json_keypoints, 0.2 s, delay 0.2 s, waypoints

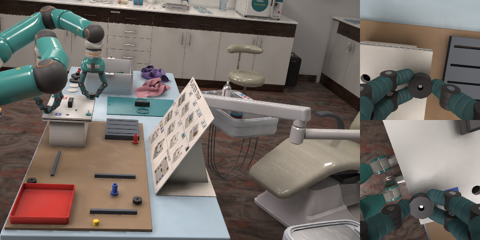R 330 50 153, -1 1 -100, 97 -25 -1, 16, tips 0 -17 145, 12 16 146, -12 16 146. L 473 219 153, -1 0 -100, 100 5 -1, 17, tips 0 20 145, 12 -15 147, -12 -14 146. Base. Camera 571 -1431 720, 14 92 -37, 99 -11 10
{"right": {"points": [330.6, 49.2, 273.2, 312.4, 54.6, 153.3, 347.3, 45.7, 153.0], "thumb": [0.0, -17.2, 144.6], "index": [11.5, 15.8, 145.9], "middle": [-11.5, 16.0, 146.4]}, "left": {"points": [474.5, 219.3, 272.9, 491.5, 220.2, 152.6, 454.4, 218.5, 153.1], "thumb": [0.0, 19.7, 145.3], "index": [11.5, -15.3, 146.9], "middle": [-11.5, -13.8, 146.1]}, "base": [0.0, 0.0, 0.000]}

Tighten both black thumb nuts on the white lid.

{"right": {"points": [331.6, 51.5, 273.1, 327.1, 61.7, 153.1, 335.5, 41.8, 153.1], "thumb": [0.0, 10.3, 130.1], "index": [11.5, -4.8, 136.3], "middle": [-11.5, -6.1, 136.3]}, "left": {"points": [474.0, 217.4, 273.1, 481.1, 210.4, 153.0, 465.0, 226.2, 153.2], "thumb": [0.0, -4.8, 134.3], "index": [11.5, 6.6, 137.4], "middle": [-11.5, 4.2, 138.6]}, "base": [0.4, 0.6, -0.001]}
